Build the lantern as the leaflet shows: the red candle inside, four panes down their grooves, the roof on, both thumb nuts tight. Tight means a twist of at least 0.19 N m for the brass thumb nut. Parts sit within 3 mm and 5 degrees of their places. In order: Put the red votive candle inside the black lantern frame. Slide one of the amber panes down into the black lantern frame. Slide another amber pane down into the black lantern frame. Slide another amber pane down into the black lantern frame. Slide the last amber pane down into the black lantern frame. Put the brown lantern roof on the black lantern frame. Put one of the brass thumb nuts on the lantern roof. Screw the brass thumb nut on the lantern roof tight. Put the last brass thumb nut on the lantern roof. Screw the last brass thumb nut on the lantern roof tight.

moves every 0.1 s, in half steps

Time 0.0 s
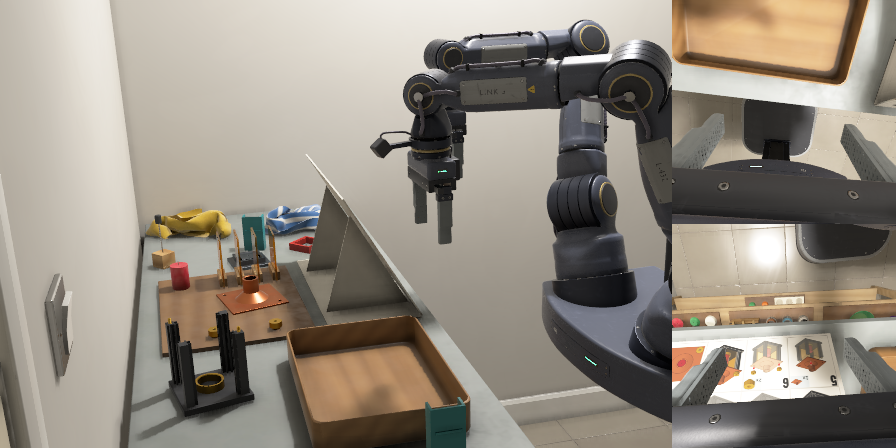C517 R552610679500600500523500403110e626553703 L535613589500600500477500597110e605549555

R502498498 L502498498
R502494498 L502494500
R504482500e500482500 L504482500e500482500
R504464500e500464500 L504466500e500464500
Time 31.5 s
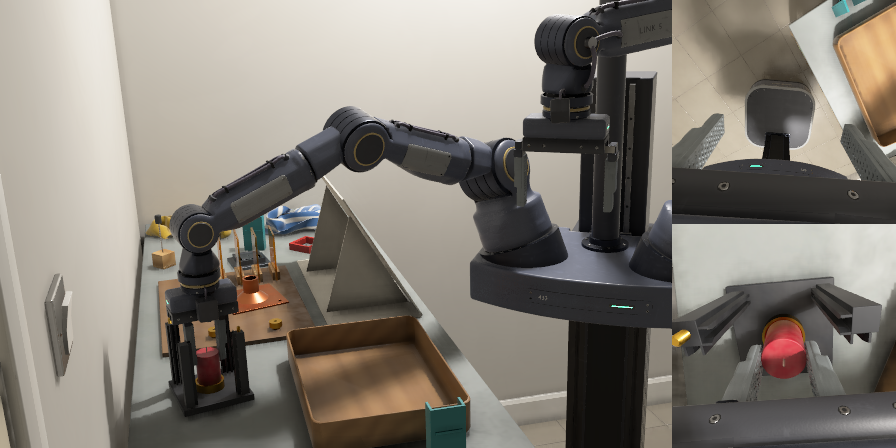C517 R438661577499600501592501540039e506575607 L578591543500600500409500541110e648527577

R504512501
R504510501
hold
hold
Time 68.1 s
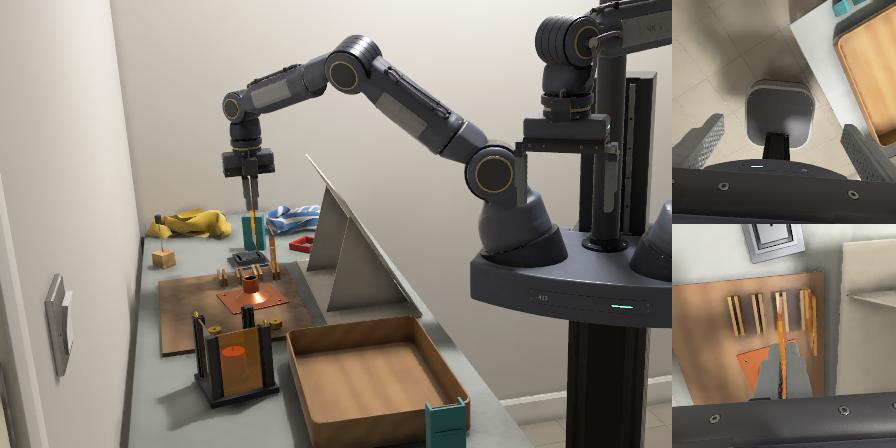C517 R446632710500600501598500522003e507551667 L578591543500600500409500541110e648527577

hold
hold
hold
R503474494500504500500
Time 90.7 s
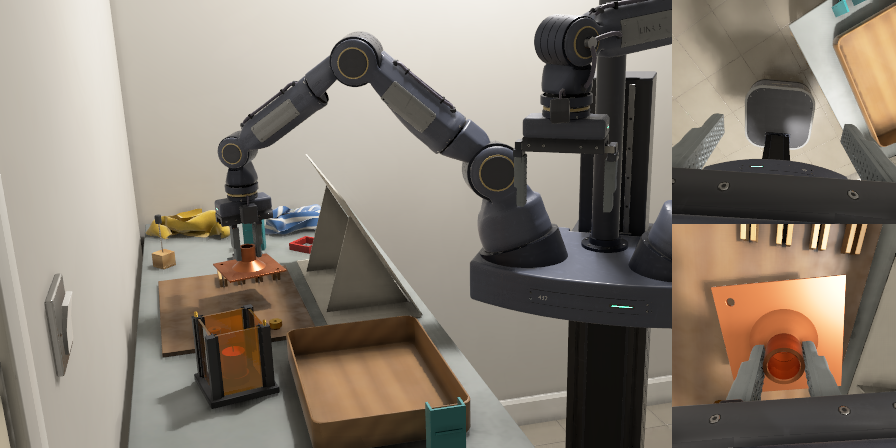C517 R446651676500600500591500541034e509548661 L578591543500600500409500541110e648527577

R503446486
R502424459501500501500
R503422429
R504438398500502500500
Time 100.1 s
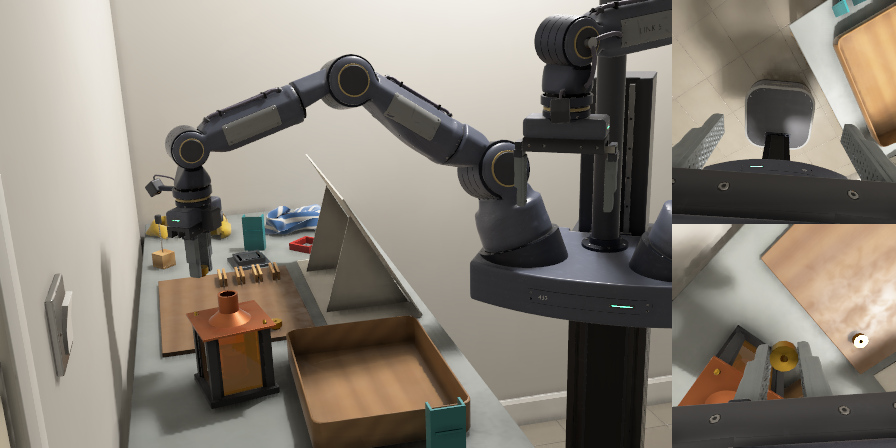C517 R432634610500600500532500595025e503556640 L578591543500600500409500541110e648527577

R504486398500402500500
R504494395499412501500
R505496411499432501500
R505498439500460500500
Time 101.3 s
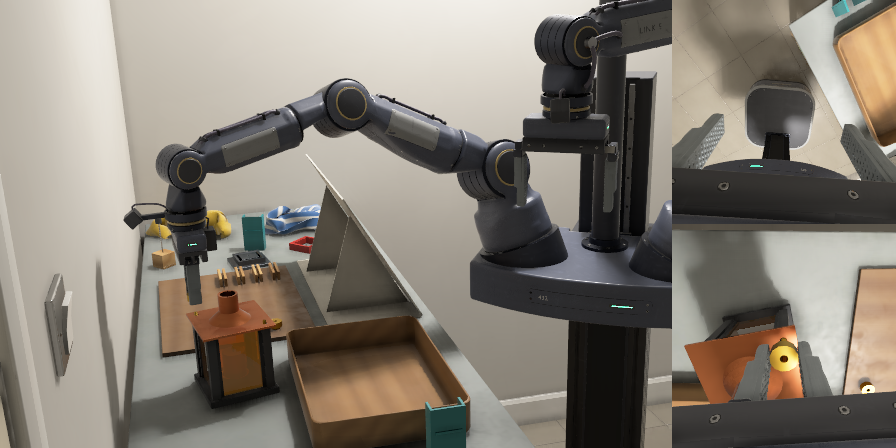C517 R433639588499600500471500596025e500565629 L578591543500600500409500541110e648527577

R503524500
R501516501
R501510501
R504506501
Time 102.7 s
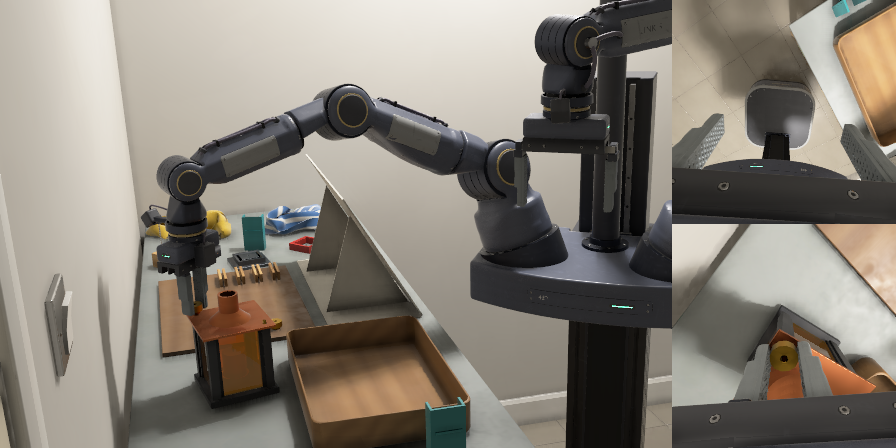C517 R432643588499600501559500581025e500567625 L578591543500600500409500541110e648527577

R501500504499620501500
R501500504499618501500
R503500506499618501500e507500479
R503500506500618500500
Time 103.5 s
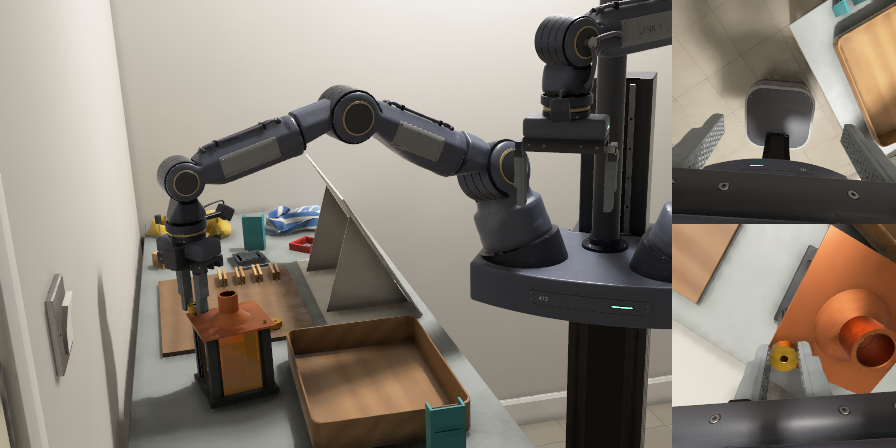C517 R433643589500600500574500433025e503566620 L578591543500600500409500541110e648527578

R506500506500608500500
R506500506500600500500
R506500506500604500500
R506500506500612500500
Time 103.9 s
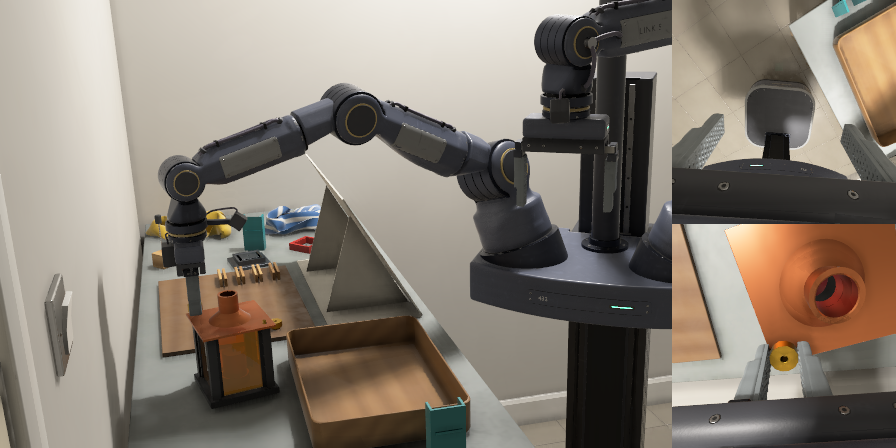C517 R433643588499600500510500400025e504566617 L578591543500600500409500541110e648527578

R507500504499620499500
R507500504499618499500
R507500501499618499500
R507500501499618499500
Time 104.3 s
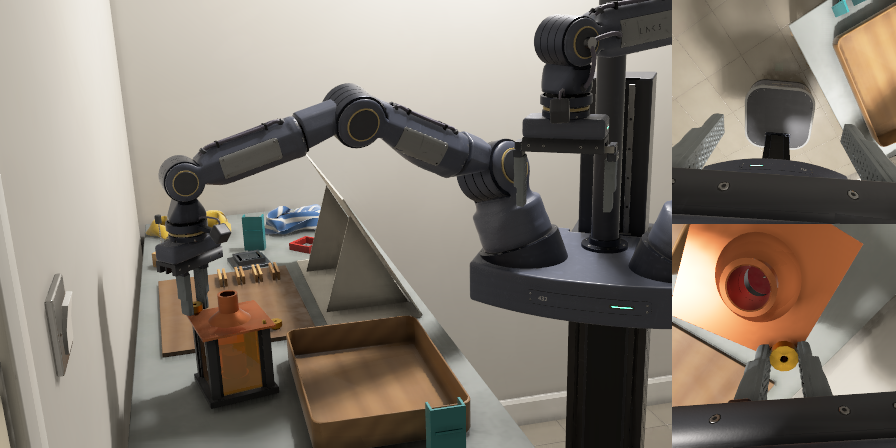C517 R433643589499600500433499426025e505567615 L578591543500600500409500541110e648527578

R507500501499620499500
R507500501499618499500
R507500501500618500500
R506500500500620500500
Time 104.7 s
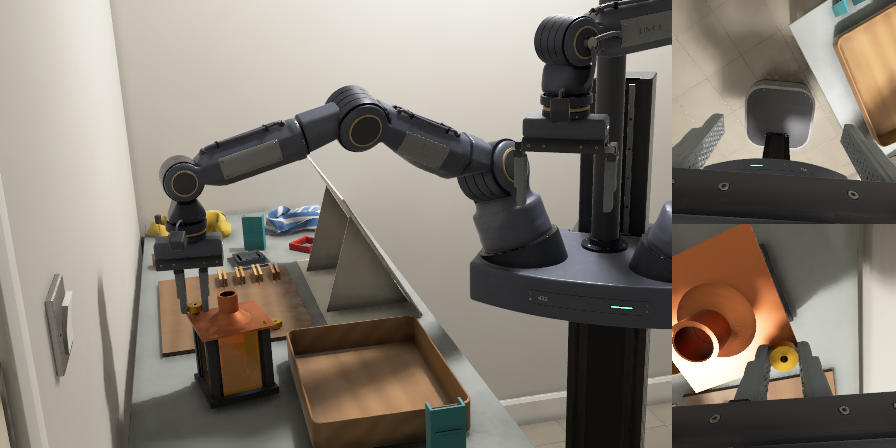C517 R433643589499600500400499500025e506567612 L578591543500600500409500541110e648527578

R506500500500620500500
R506500500499612501500
R506500500499570501500
R506500500500528500500
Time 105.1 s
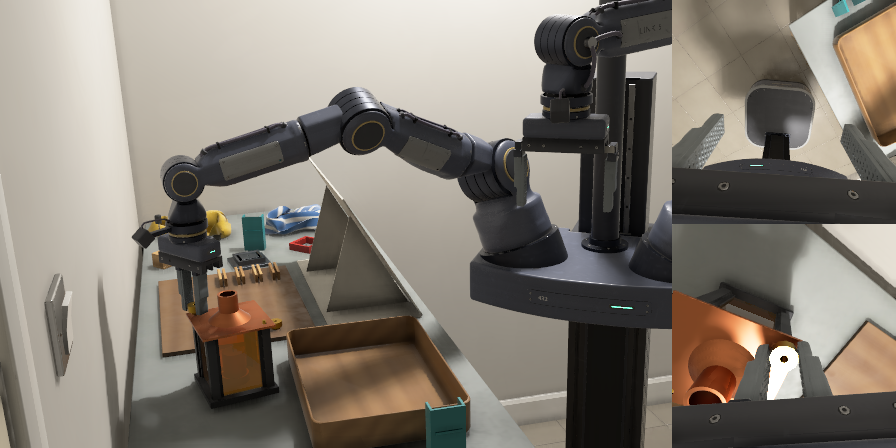C517 R432643589499600500425499566025e507568610 L578591543500600500409500541110e648527578

hold
hold
R506500500500500500514
R506500500500500500508
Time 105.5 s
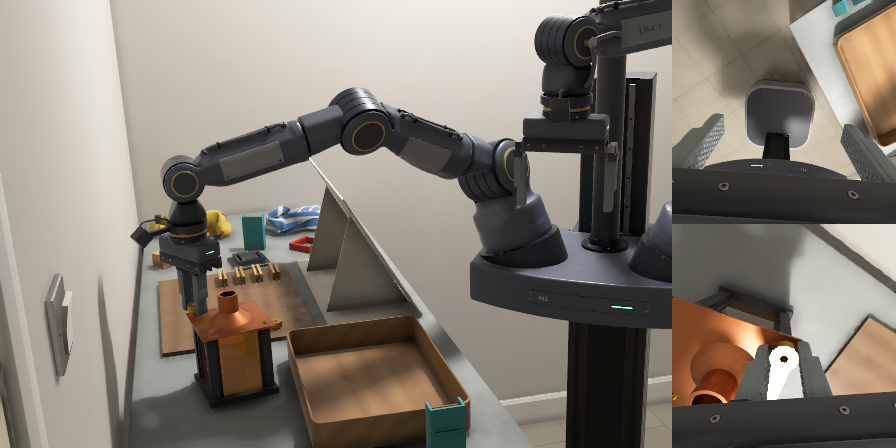C517 R432643589499600500427499568026e507568610 L578591543500600500409500541110e648527577

hold
hold
hold
hold
R503496500500494500500
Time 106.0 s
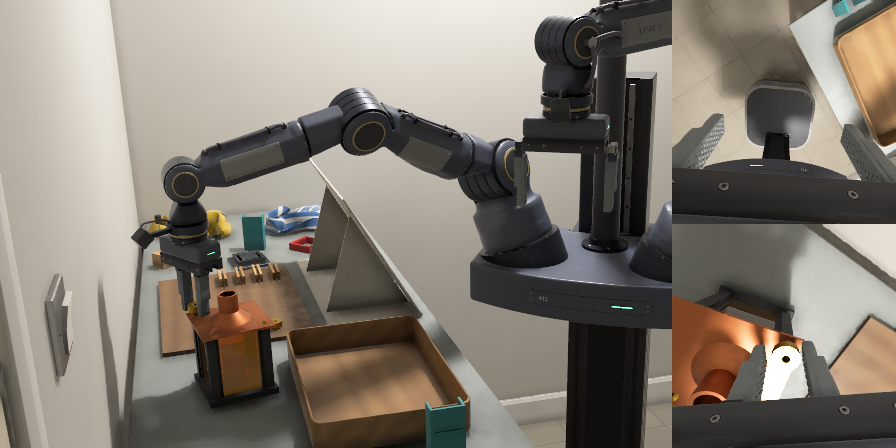C517 R433643588499600500427499568033e507568610 L578591543500600500409500541110e648527577

R503496500500456500500
R503498503501410499500
R503498503501384499500
R503498503500382500500
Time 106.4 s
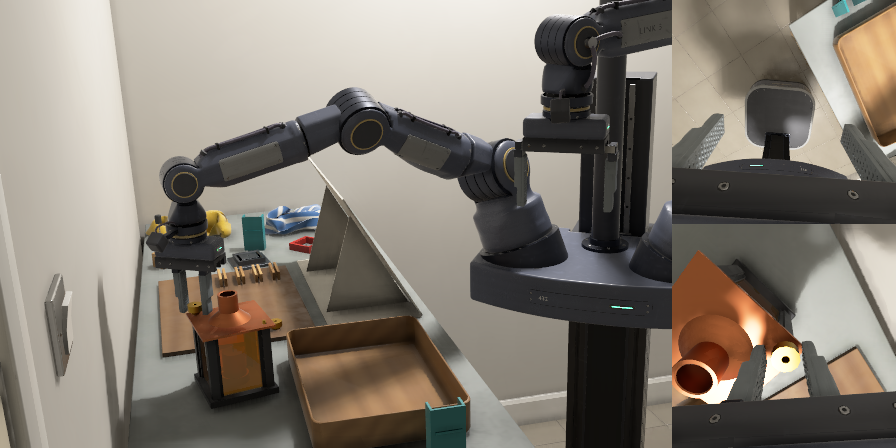C517 R433644589500600500402500521033e506568612 L578591543500600500409500541110e648527577

R503496500500382500500
R504496501500380500500e494502506
R503498503500380500500
R501498501500382500500
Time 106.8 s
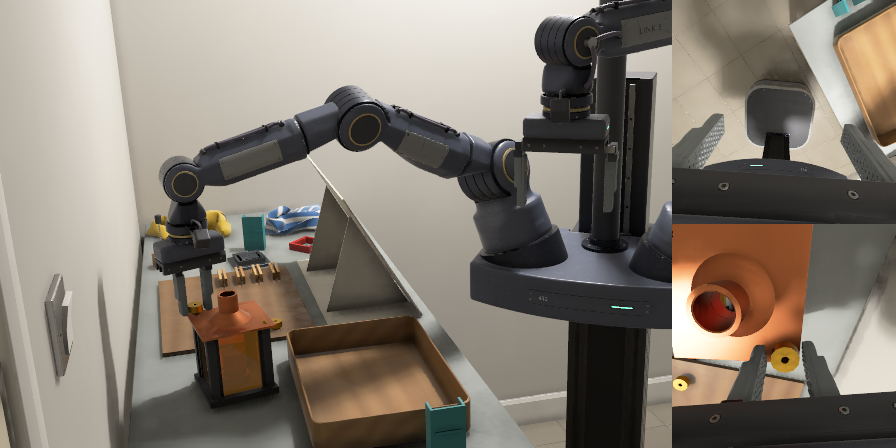C517 R433643588500600500420500440033e506567614 L578591543500600500409500541110e648527577

R503498503500380500500
R504496501500378500500
R504496501501382501500
R503498500501380501500
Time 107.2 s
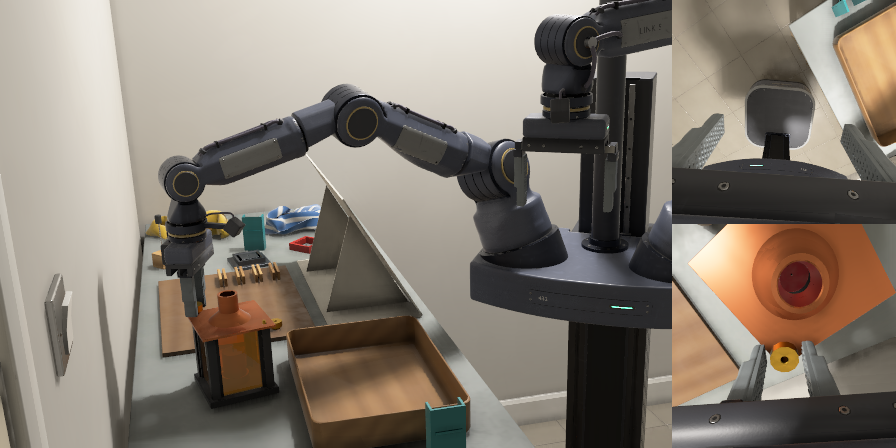C517 R433643589499600500493500400033e504566617 L578591543500600500409500541110e648527577

R503498500501382499500
R503498503501382499500
R503498503500392500500
R504496501500398500500
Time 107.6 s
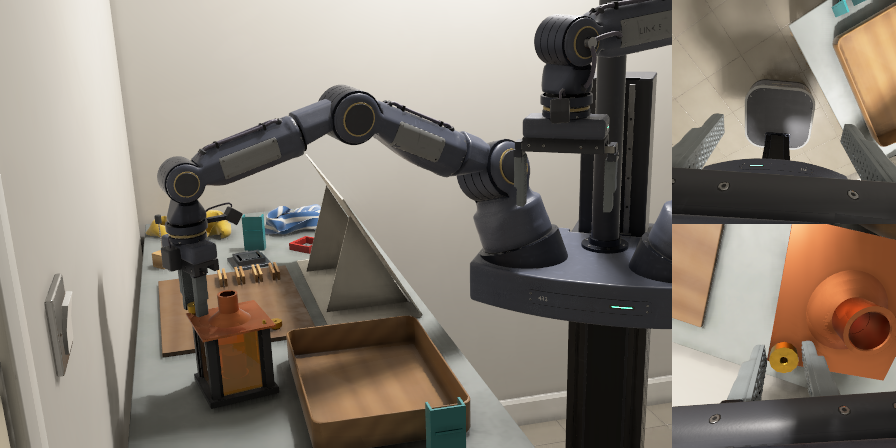C517 R433643589500600500569500428033e503567620 L578591543500600500409500541110e648527577

R503496500500398500500
R501496501500386500500
R501498501500382500500
R503498503501382501500
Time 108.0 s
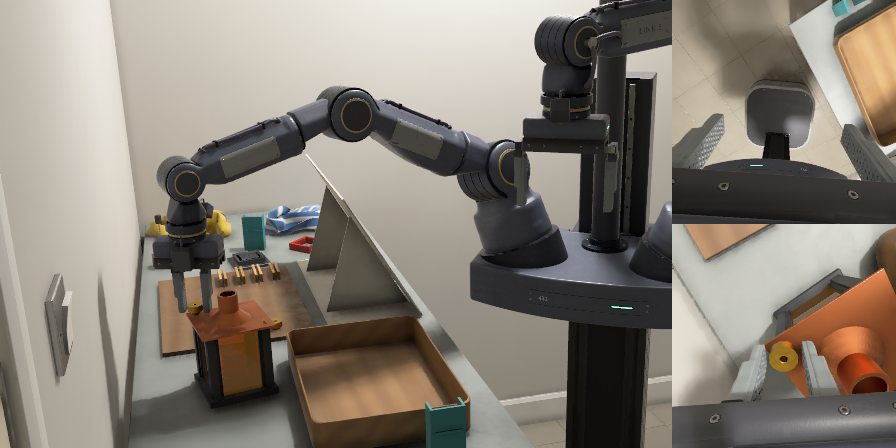C517 R433643589500600500600500498033e502567622 L578591543500600500409500541110e648527577

R504498501501380501500
R504496501500380500500
R503498503500380500500
R501498501500382500500
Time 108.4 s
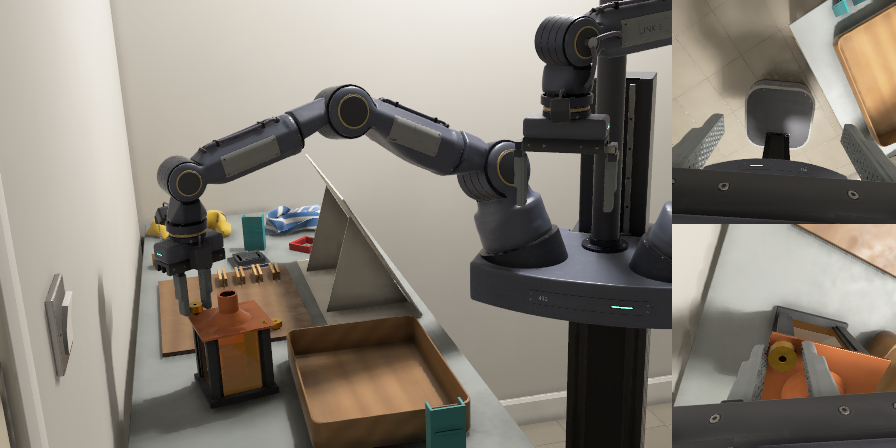C517 R433643589499600500567500574033e501567625 L578591543500600500409500541110e648527577

R503498500500380500500
R504498501500388500493
R504496501500428500500
R504496501500470500500
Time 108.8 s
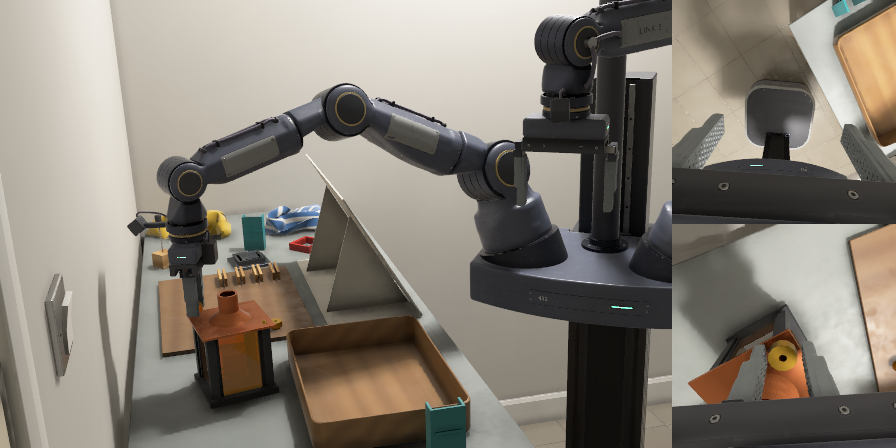C517 R433643589499600500501500600027e499567628 L578591543500600500409500541110e648527577

R503498500500494500493
R503498503
R503498503500502500493
R503498503500508500500
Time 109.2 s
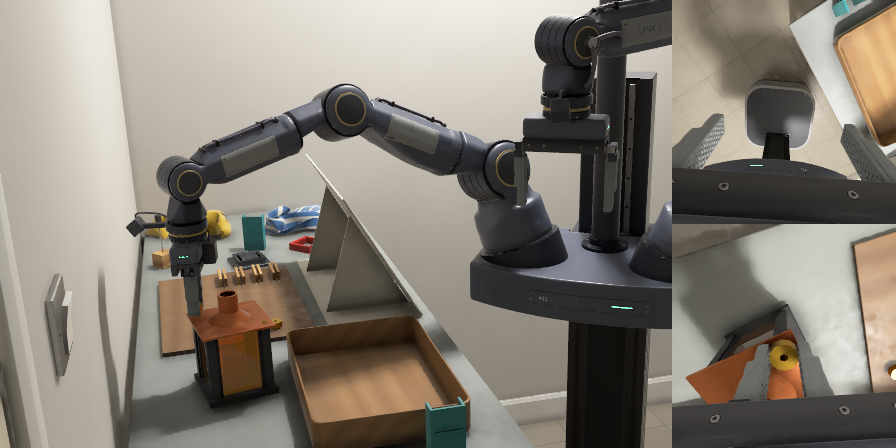C517 R433643589500600500498500600025e499567628 L578591543500600500409500541110e648527577

R503498503500546500500
R503498503500590500500
R503498503500616500500
R503498503500618500500
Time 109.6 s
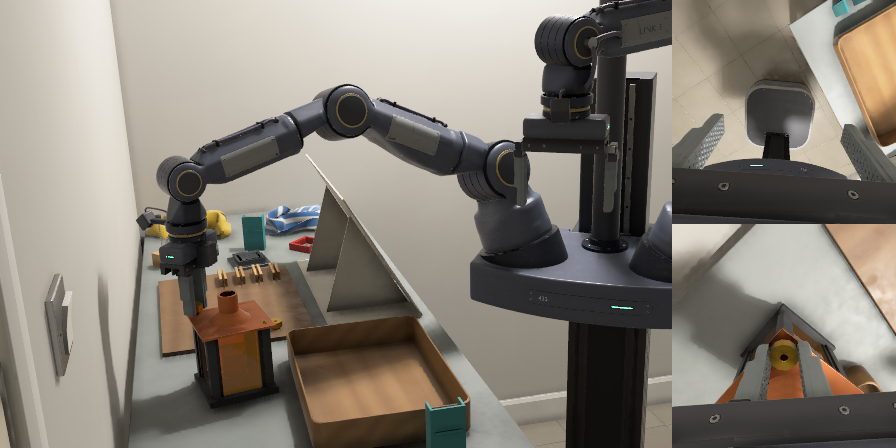C517 R433643588500600500548500588025e500567626 L578591543500600500409500541110e648527577

R503498503499622501500
R503498503500620500500
R503498503500624500500e510500476
R504498504500620500500
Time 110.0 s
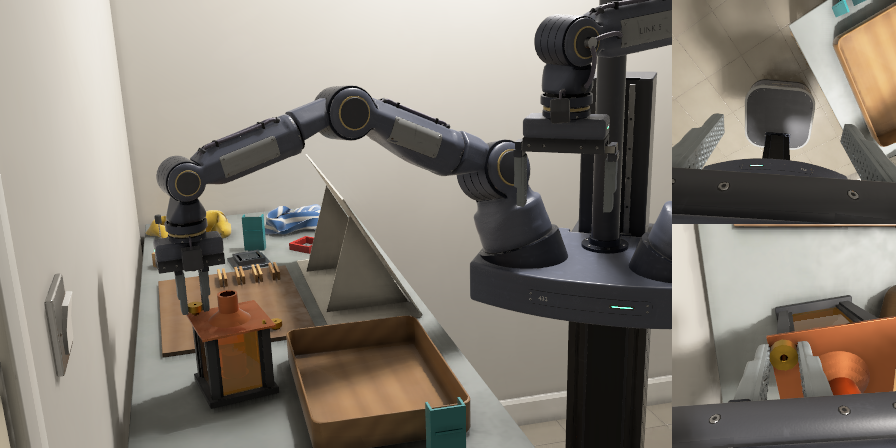C517 R433643588499600499598501520025e502566623 L578591543500600500409500541110e648527578

R504498504500620500500
R504498504500618500500
R504498504500612500500
R506498503501602499500
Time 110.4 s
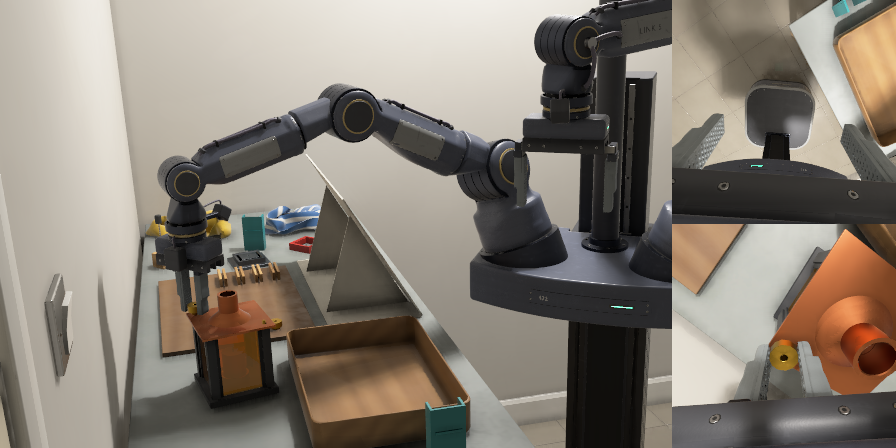C517 R432643588499600500581500441025e503566620 L578591543500600500409500541110e648527578

R506496503501606499500
R506496503500612500500
R506496503500618500500
R506496503500624500500
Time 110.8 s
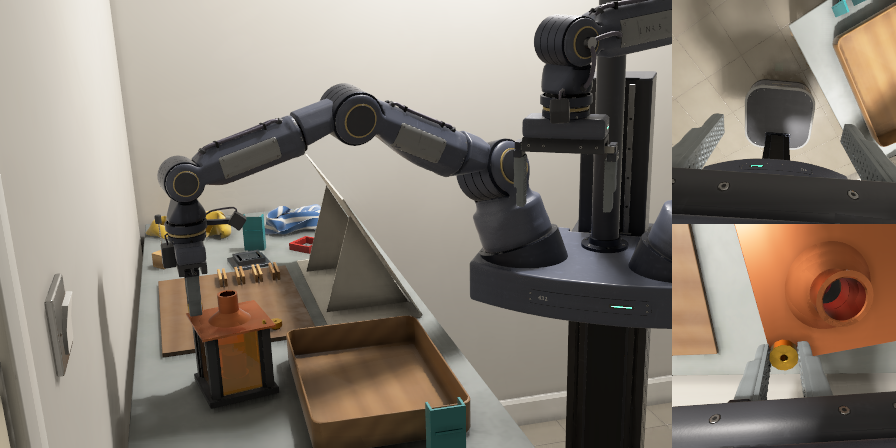C517 R432643589499600500515500401025e504566617 L578591543500600500409500541110e648527578

R506496503500620500500
R507496501500620500500
R507496501500622500500
R507496501499622501500
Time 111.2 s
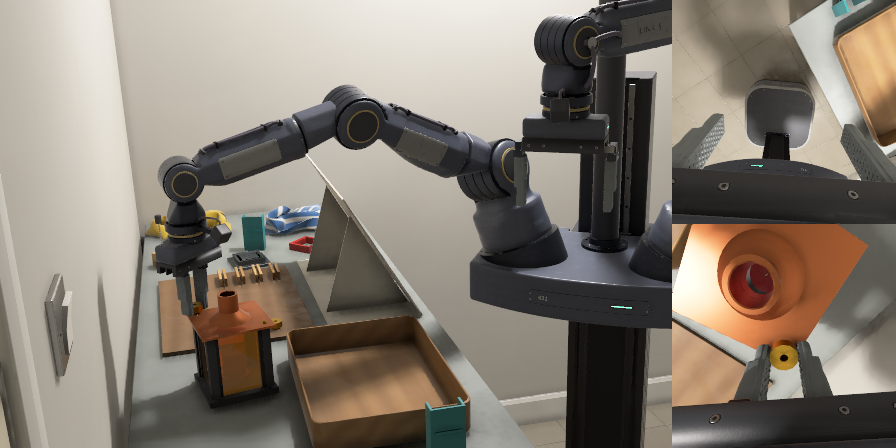C517 R432643589500600501435500424025e505567615 L578591543500600500409500541110e648527578

R506496500499620501500
R506496500497622500500
R506496500497620500500
R506496500500620500500
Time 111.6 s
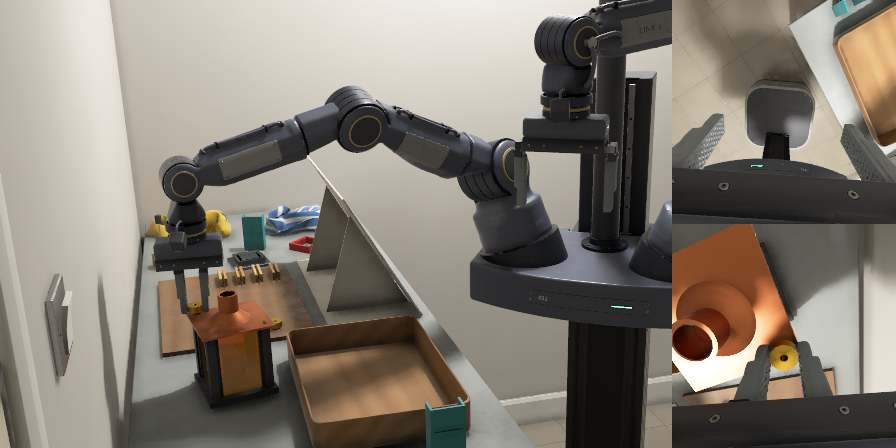C517 R433643589500600500400500500025e506568612 L578591543500600500409500541110e648527578

R506496500500618500500
R506496500500612500500
R503496500500572500500
hold
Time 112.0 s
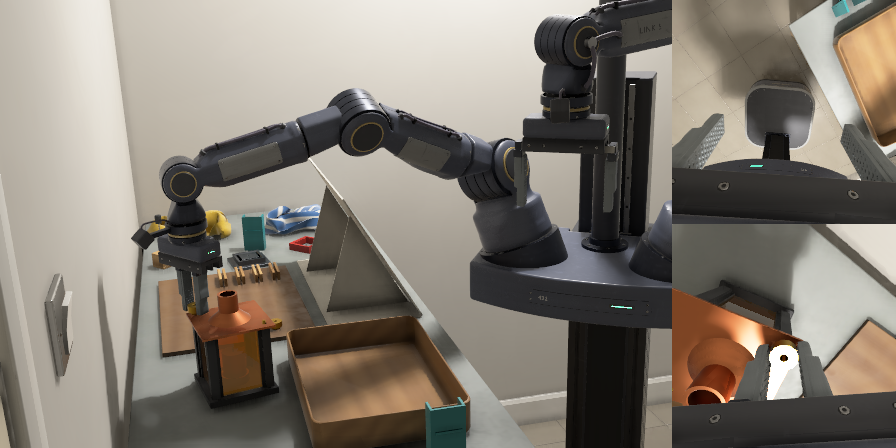C517 R433643589500600500425500566025e507569610 L578591543500600500409500541110e648527578

hold
hold
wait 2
R504494499499502501500
hold
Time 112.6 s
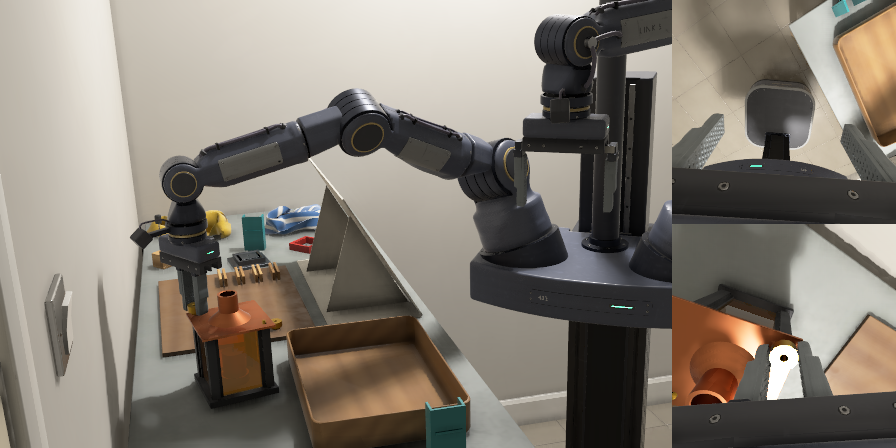C517 R433643589500600500427500568025e507569610 L578591543500600500409500541110e648527577

hold
hold
R503494500500500500515
R503494500500500500508
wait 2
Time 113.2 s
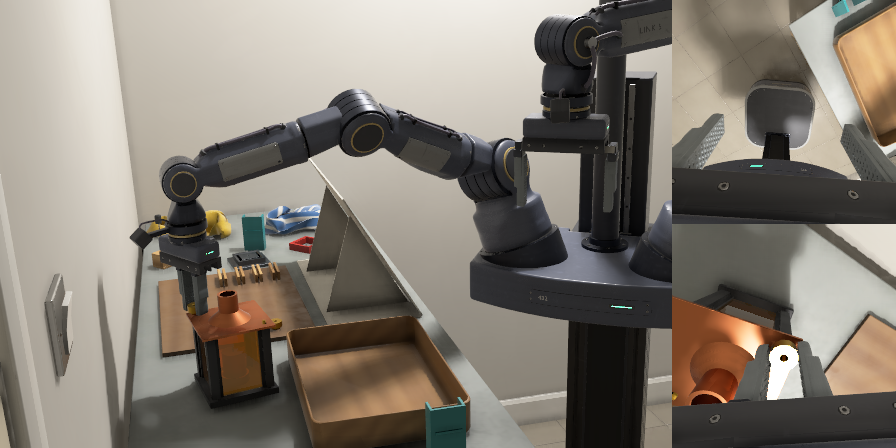C517 R433643589500600500427500568031e507569610 L578591543500600500409500541110e648527577

R504496501
hold
hold
hold
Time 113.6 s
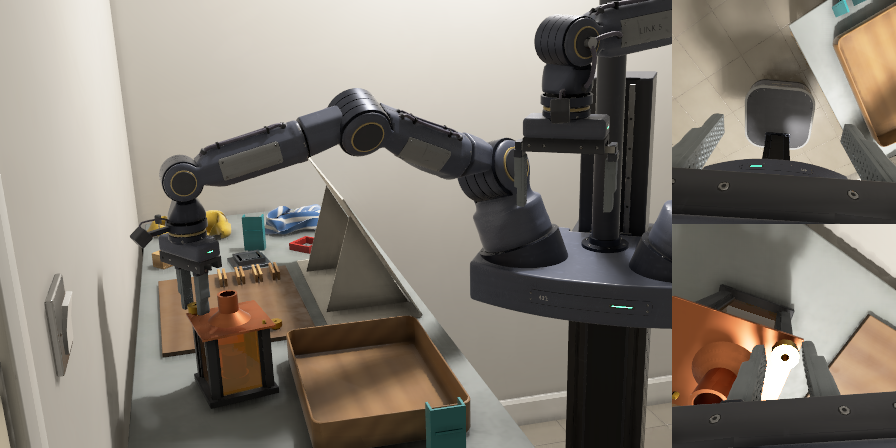C517 R433643589500600500427500568033e507569610 L578591543500600500409500541110e648527577

R504498501500476500500
R504498501500430500500
R503498503500396500500
R501496501500382500500
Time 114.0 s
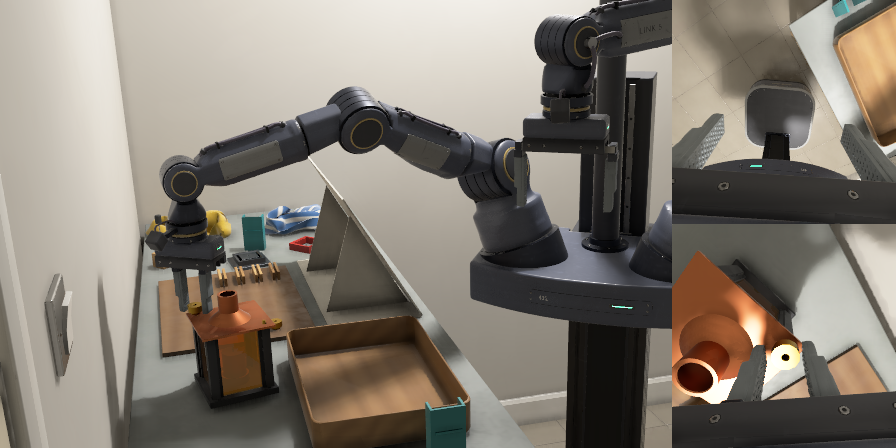C517 R433643589500600500403500523033e507568611 L578591543500600500409500541110e648527577

R503496500500378500500
R503498500500378500500
R504498501500380500500e497502506
R503498503500380500500
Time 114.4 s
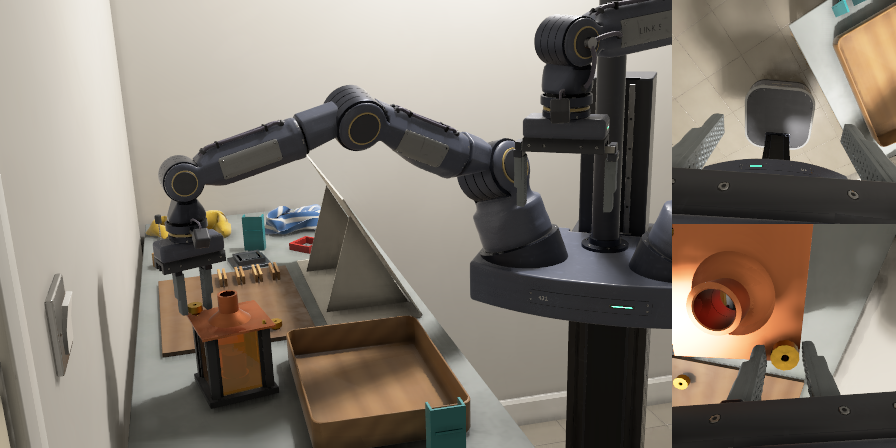C517 R433643589500600500419500441033e505567614 L578591543500600500409500541110e648527577

R503496500500380500500
R501498501500378500500
R504498501500380500500
R504498501501380501500
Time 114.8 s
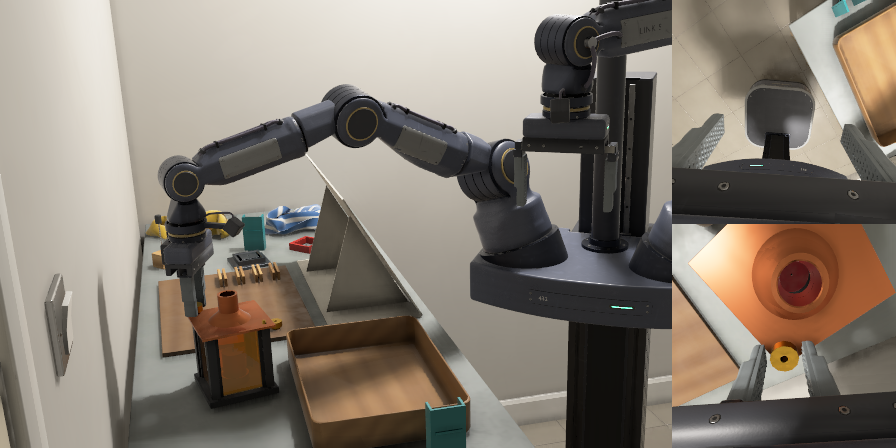C517 R433643589500600500493500400033e504567616 L578591543500600500409500541110e648527577

R504496501501380501500
R503498503501380499500
R503498503501386499500
R501498501500400500500
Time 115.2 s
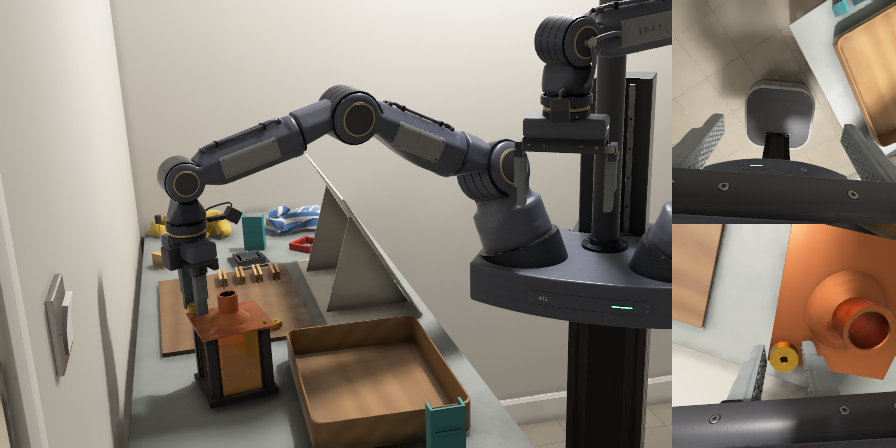C517 R433643589500600500569500427033e503567619 L578591543500600500409500541110e648527577

R503496500500400500500
R504498501500392500500
R504498501500382500500
R503498500500380500500
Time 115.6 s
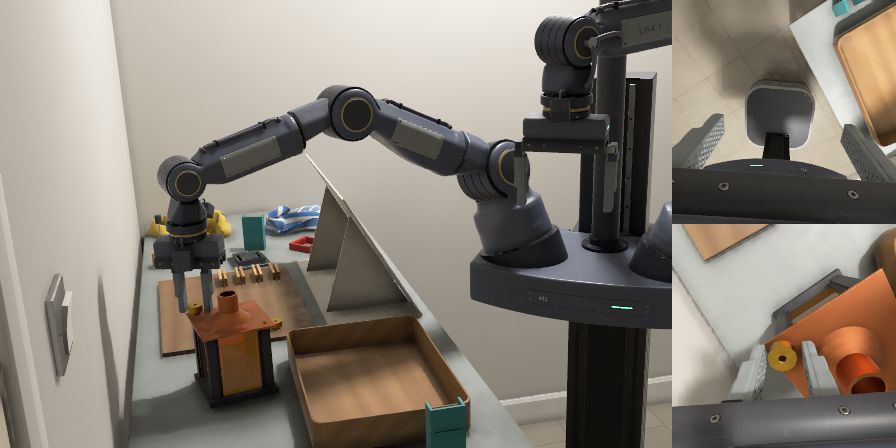C517 R433643589500600500600500498033e502566622 L578591543500600500409500541110e648527577

R501498501500380500500
R503498500500382500500
R504498501500380500500
R504498501500382500500
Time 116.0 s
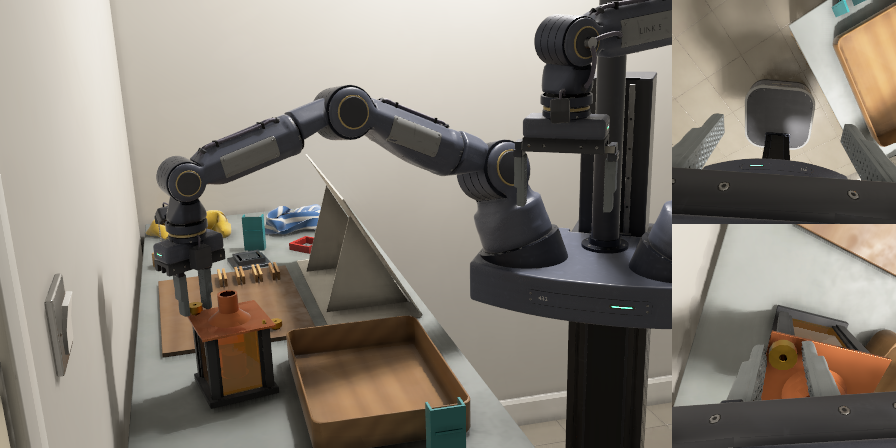C517 R433643589500600500567500574033e501567625 L578591543500600500409500541110e648527577

R503498503500380500500
R501498501499382501500
R503498500499406501493
R503496500501452501500
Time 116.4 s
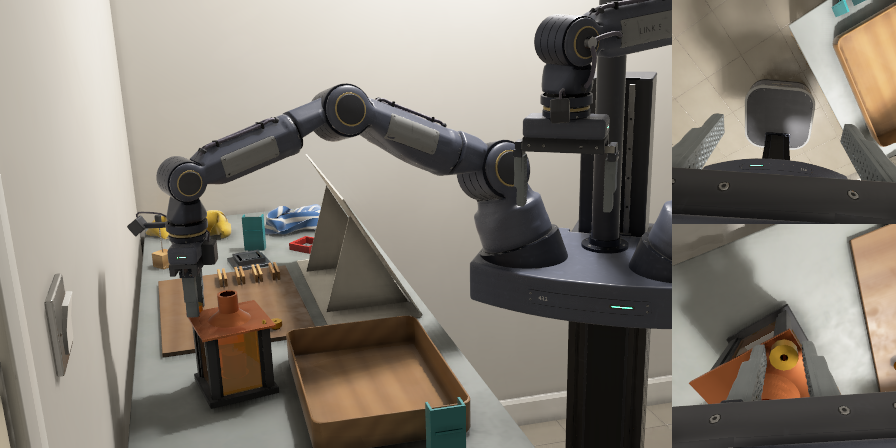C517 R433643589499600500501500600033e499567627 L578591543500600500409500541110e648527577

R503496503501486501500
R504498501500498500504
hold
hold
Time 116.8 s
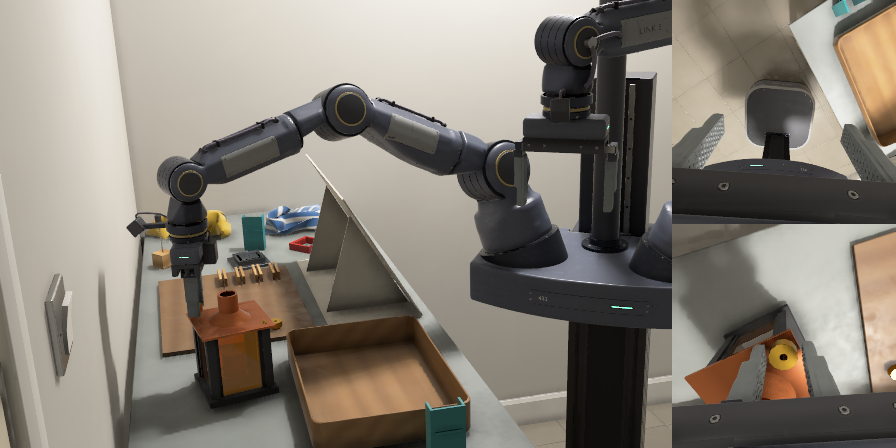C517 R433643589499600500498500600032e499567627 L578591543500600500409500541110e648527577

hold
R503496500500502500493
hold
hold
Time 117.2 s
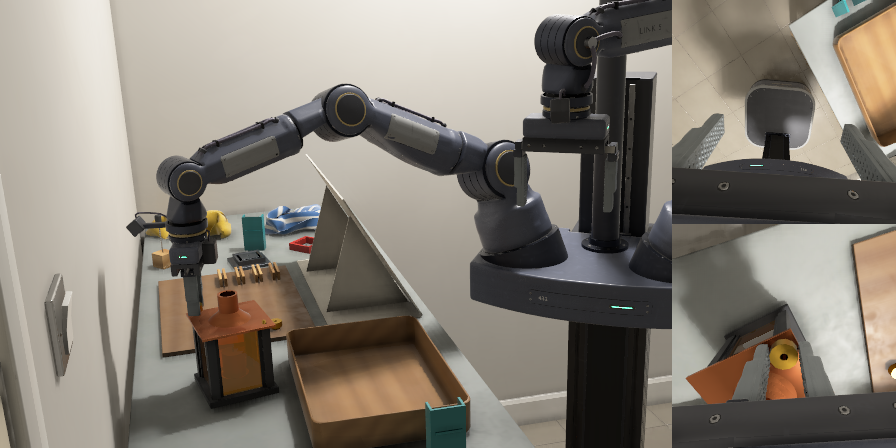C517 R433643589500600500499500600027e499567627 L578591543500600500409500541110e648527577

R503498503500500500504
R503498503500500500504
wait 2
R503498500500524500500
R503498500499568501500
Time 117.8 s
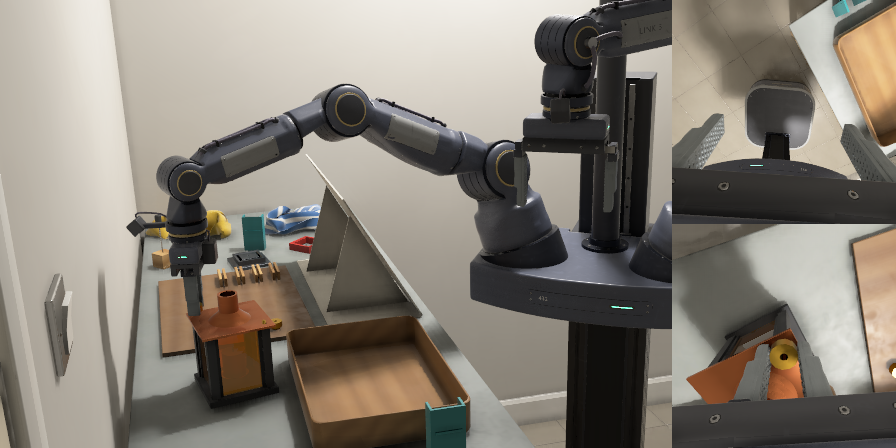C517 R433643589500600500505500600025e499567627 L578591543500600500409500541110e648527577

R504498501499604501500
R503498503500616500500
R503498503500620500500
R503498503500618500500
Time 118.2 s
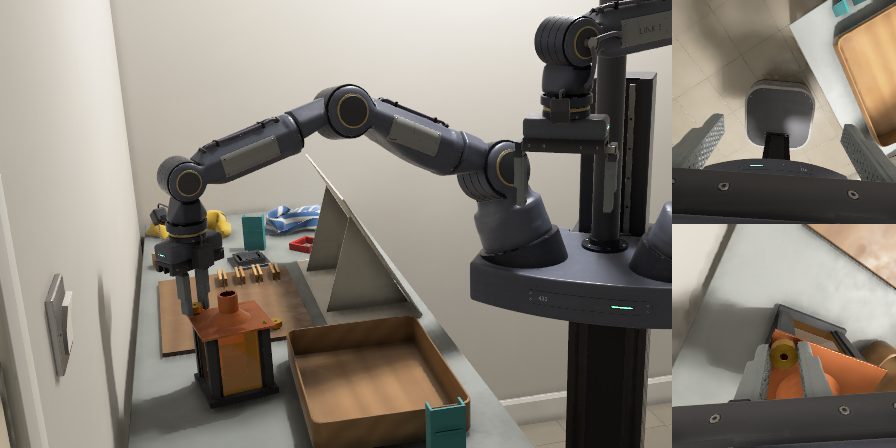C517 R433643588499600500574501567025e501567625 L578591543500600500409500541110e648527577

R503498503500620500500
R504498504500622500500
R504498504500620500500
R504498504500622500500
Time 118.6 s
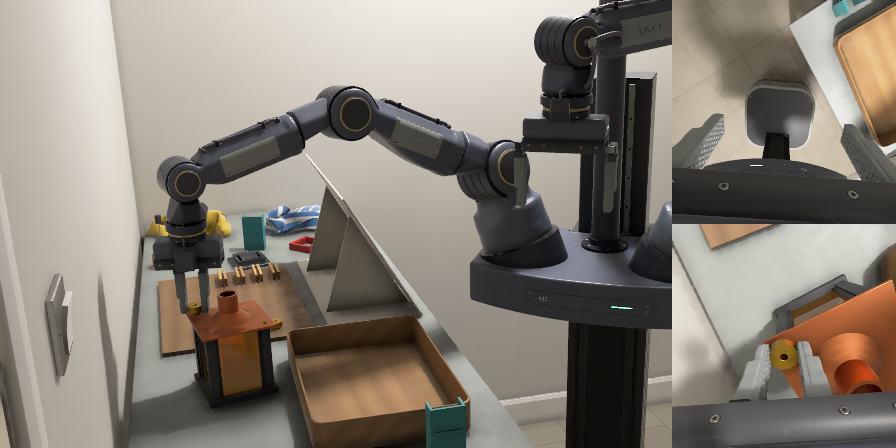C517 R432643588499600500599501488025e502566622 L578591543500600500409500541110e648527578

R506498503500616500500e509502477
R506498503500602500500
R506498503500602500500
R506498503500606500500
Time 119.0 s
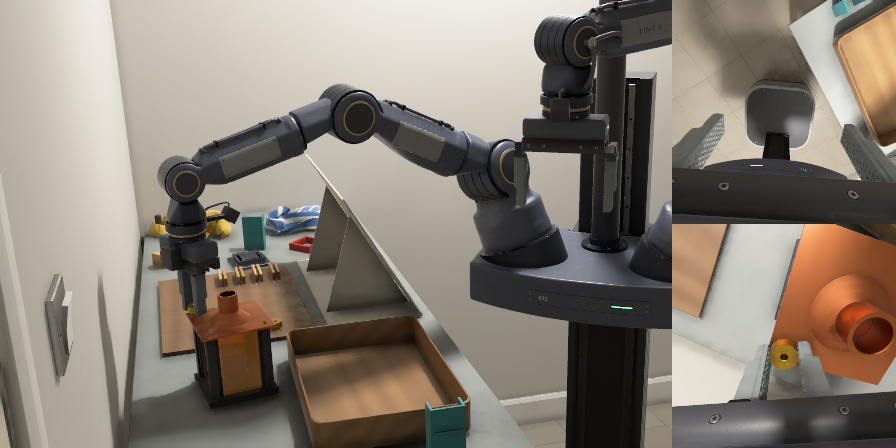C517 R432643589499600500562500422025e503566619 L578591543500600500409500541110e648527578

R507498504501616499500
R507498501501618499500
R507496501500620500500
R507496501500620500500
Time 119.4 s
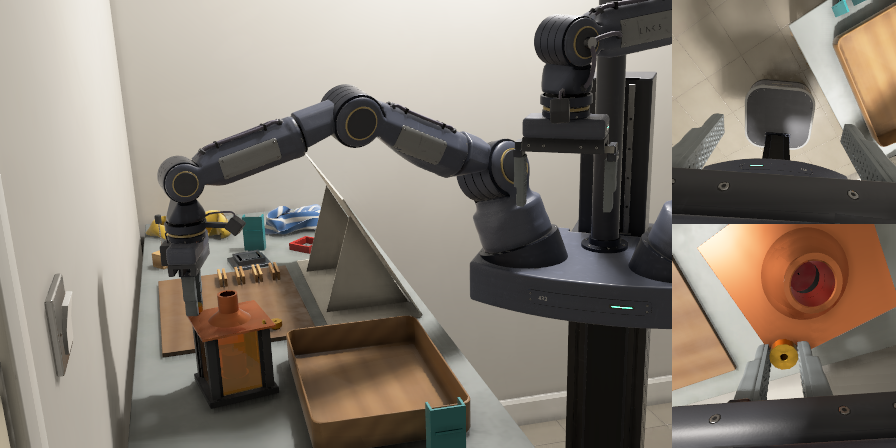C517 R432643589499600500494500400025e505567616 L578591543500600500409500541110e648527578

R507496501499622499500
R507496501499618499500
R507496499499620499500
R507496499499620501500
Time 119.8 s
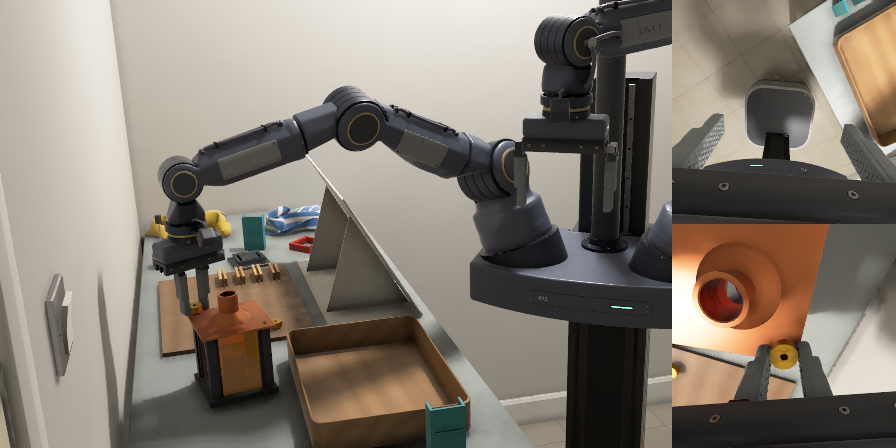C517 R432643589500600500414500449025e505568614 L578591543500600500409500541110e648527578

R507496499499620501500
R506496500500620500500
R506496500500620500500
R504496499500620500500
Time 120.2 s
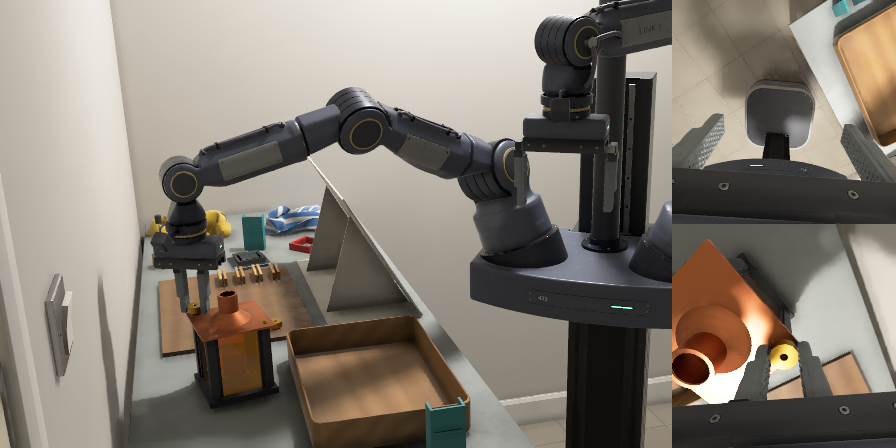C517 R433643589500600500405500532025e507568611 L578591543500600500409500541110e648527578

R504496499499592501500
R504496499499550501500
hold
hold
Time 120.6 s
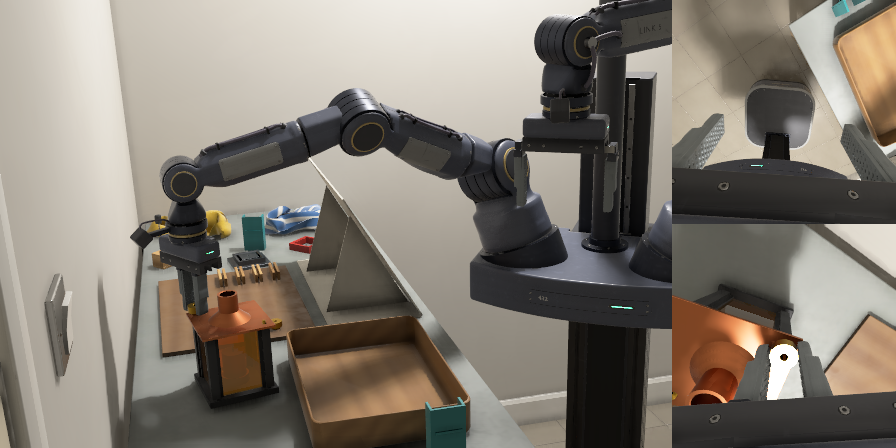C517 R433643589500600500427500568025e507569610 L578591543500600500409500541110e648527578

hold
R504496499500498500514
R504496499500498500508
hold
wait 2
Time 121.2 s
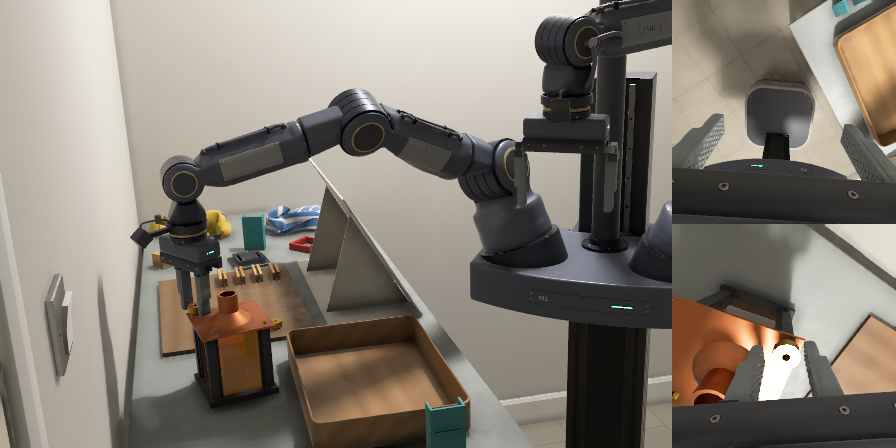C517 R433643588500600500427500568033e507569610 L578591543500600500409500541110e648527577

R503498503500500500500
R503498503500476500500
R503498503500432500500
R503498503500396500500
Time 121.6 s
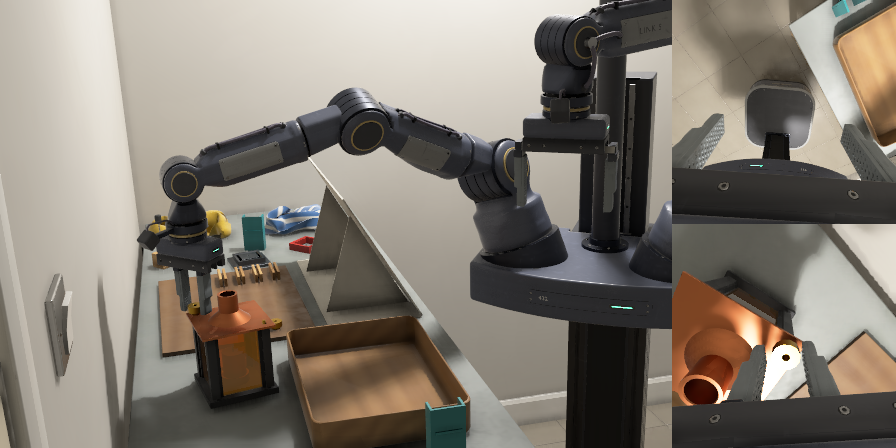C517 R433643589500600500409500542033e507568611 L578591543500600500409500541110e648527577

R501498501500382500500
R503496500500380500500e496500507
R503496500500380500500
R504498501500380500500
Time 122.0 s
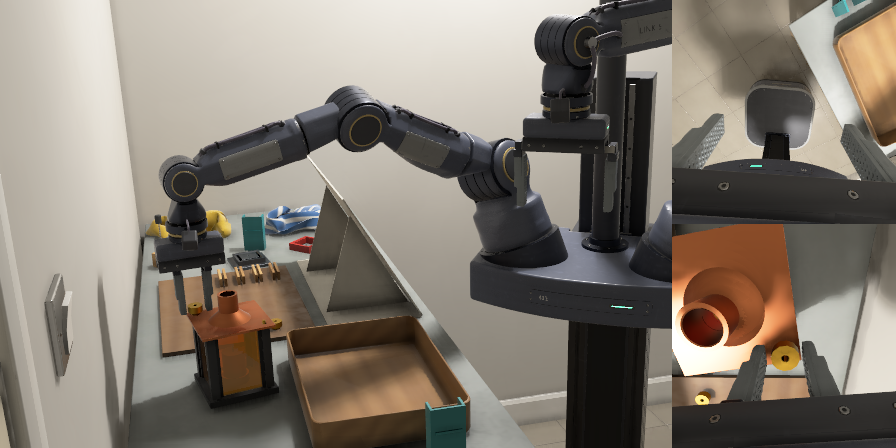C517 R433643589500600500409500460033e506568613 L578591543500600500409500541110e648527577

R503498503500380500500
R503498503500378500500
R503498500500380500500
R503498500500380500500
